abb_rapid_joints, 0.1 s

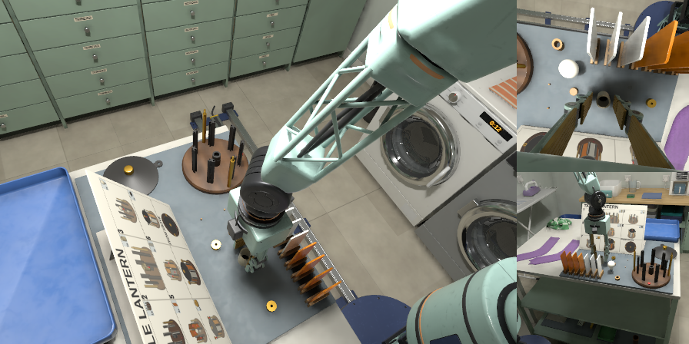R joints 45 40 122 -1 18 -44, 483 -456 881, 0 0 -100, 0 100 0, 54. Torso joints 155. Camera 712 -229 1686, -38 -43 -82, -87 48 15
MoveAbsJ [45.1,40.0,121.6,-0.5,18.5,-44.4], vmax, fine, tool0;
g_MoveTo 53.7;
Set_torso [155.0];

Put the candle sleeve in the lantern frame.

g_MoveTo 29.7;
